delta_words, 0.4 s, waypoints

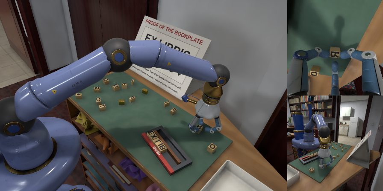R 251 616 574, 0 100 0, 88 0 48, 27, tips 0 -24 132, 18 12 132, -17 10 131. Base. Camera 642, 2 62 78, 100 -4 0

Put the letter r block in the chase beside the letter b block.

R up 11 near 1 cw 1 close 19t500507497i494494497m505497498 B500501500
